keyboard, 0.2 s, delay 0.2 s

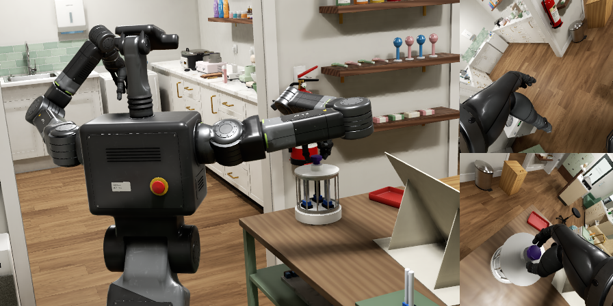R 238 530 1933, 0 100 1, 85 0 52, 44, tips 16 17 124, 23 76 126, 7 76 125, -10 41 66, -21 39 59. L -377 316 2114, 0 100 0, -19 0 -98, 96, tips 15 12 123, 21 -106 124, 4 -106 125, -13 -107 122, -28 -104 102. Base. Camera 1625, -2 25 97, 100 7 0

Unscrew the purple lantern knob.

R> w1 e24
